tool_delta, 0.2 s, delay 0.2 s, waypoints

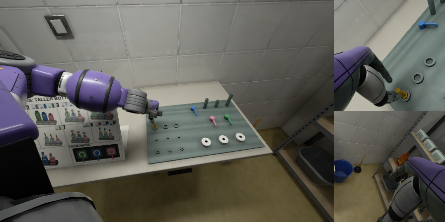R 542 150 -27, 0 100 0, 60 0 80, 96, tips 15 -12 123, 21 106 124, 4 106 125, -13 107 122. L -61 473 411, 0 100 0, -26 0 -97, 10, tips 15 -29 124, 15 -65 125, 6 -44 75, -10 -41 66. Base. Head 37 46. Camera 559, 0 72 70, 100 0 0

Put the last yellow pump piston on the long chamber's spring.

R500500500500500500500 L500500534500500500494t500495500i500505500m500501499r500500500 B500500500
